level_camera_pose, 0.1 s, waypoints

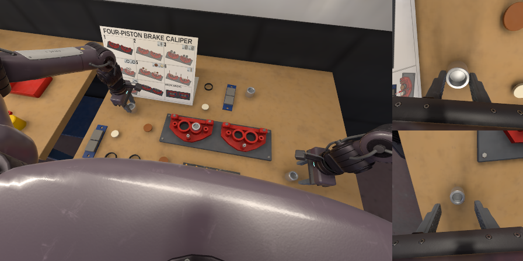R 384 602 115, 0 100 0, 18 0 98, 60. L -315 658 442, 0 100 0, -18 0 -98, 41. Base. Camera 697, 0 90 43, 100 0 0
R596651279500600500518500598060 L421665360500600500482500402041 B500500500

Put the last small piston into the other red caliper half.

R596654279500600499519501598060 L421664360500600500480500402032
